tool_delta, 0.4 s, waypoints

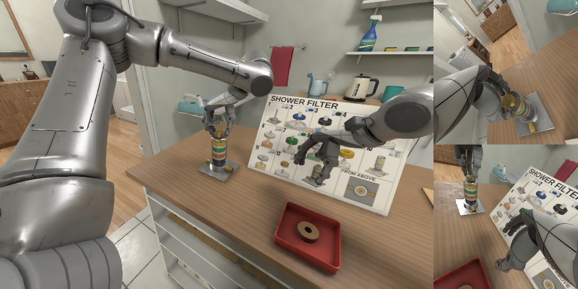R 251 277 375, -26 97 -2, -8 -1 100, 68, tips 12 9 134, 26 92 136, 7 93 136, -11 43 71. L 9 236 545, 0 100 0, 90 0 -43, 38, tips 14 -24 134, 26 -78 135, 7 -78 135, -11 -44 71. Head 35 28. Camera 1281, 0 47 88, 100 0 0

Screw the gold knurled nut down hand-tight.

R500500500t500500500i500500500m500499500r500500499 L500500500500500500490t501496500i500507500m500508500r500500499 E499500
